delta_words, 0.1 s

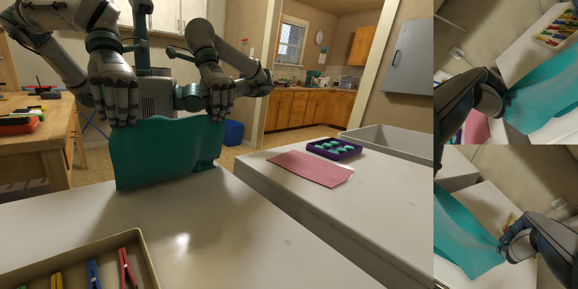R -176 104 389, -1 100 1, 59 1 -81, 0, tips 17 36 123, 22 52 120, 4 48 123, -12 48 120, -28 50 106. L -6 110 505, 1 100 2, -53 -1 85, 3, tips 16 -46 118, 19 -64 123, 5 -62 124, -13 -57 120, -27 -58 108. Camera 284, 2 35 94, 100 -5 0

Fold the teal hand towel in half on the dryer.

R near 6 tipaway 0t505543473i496475488m501488493 L right 1 up 1 near 7 tipaway 0 close 3t505471482i500523493m500517493r500501500l500499500
